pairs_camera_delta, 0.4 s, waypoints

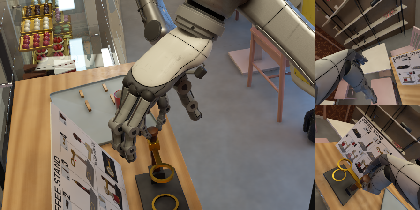R -12 62 1131, 7 81 58, -83 37 -42, 22, tips 16 32 134, 26 70 135, 7 70 134, -11 43 69. L 1 31 634, 7 81 58, 83 -37 42, 104, tips 9 10 133, 25 -112 135, 7 -113 135, -11 -113 131. Base. Camera 899, -7 -81 -58

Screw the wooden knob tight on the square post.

R: position x=-1 y=+1 z=-1 rotation rx=+2.8 ry=+33.0 rz=+23.6 grip=-15 thumb thumb_x=+1 thumb_y=+20 thumb_z=-6 index index_x=-2 index_y=-11 index_z=-3 middle middle_x=-1 middle_y=-10 middle_z=-4 ring ring_x=+0 ring_y=+1 ring_z=-5 | L: position x=+0 y=+1 z=+0
